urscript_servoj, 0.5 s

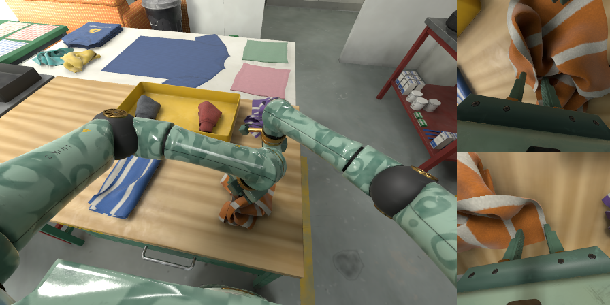R joints 64 7 -72 62 90 -105 -12, 525 -45 864, 0 0 -100, 99 11 0, 40. L joints 73 10 -100 99 95 -122 94, 405 41 884, 24 28 -93, -60 -71 -37, 30. Torso joints 376. Base. Head 10 52. Camera 126 13 1406, 61 11 -79, 17 -99 0
servoj([1.1186, 0.1253, -1.2480, 1.0905, 1.5656, -1.8384, -0.2050]) # right
rq_move(162) # right
servoj([1.2782, 0.1681, -1.7400, 1.7200, 1.6511, -2.1216, 1.6486]) # left
rq_move(185) # left
set_torso([0.376])
set_base([0.000, 0.000, 0.0000])
set_head([0.1734, 0.9071])

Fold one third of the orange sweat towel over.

servoj([1.1107, 0.1348, -1.2516, 1.1118, 1.5616, -1.8369, -0.1941]) # right
rq_move(195) # right
servoj([1.2795, 0.1673, -1.7409, 1.7217, 1.6535, -2.1228, 1.6516]) # left
rq_move(195) # left
